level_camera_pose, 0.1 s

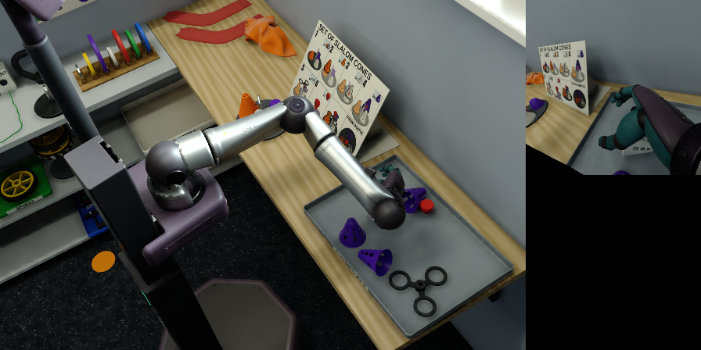R 109 1279 1019, -48 64 60, 79 0 62, 72, tips 15 3 124, 24 90 125, 7 90 125, -10 41 66, -21 39 59. Base. Camera 1434, -12 76 64, 99 16 0
R527820505452564560579500562072t500500500i500500500m500500500r500500500l500500500 B500500500

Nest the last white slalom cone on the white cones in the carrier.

R535822496449566555573500568072r499500499l499500500
